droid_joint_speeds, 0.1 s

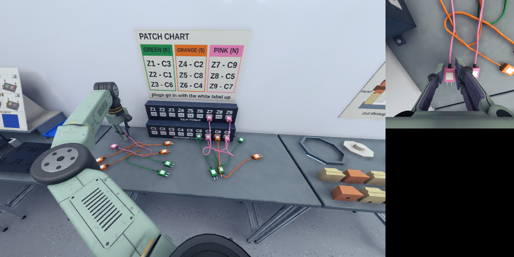R joints -81 100 89 55 82 96 122, 629 527 902, 1 0 -100, -99 13 0, 24. Torso joints 618. Base. Camera 238 26 1360, 75 23 -62, 30 -95 0

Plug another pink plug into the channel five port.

[-0.20, 0.03, -0.13, 0.84, -0.04, -0.02, 0.75, 1.00, 0.000, 0.000, 0.000, 0.00]
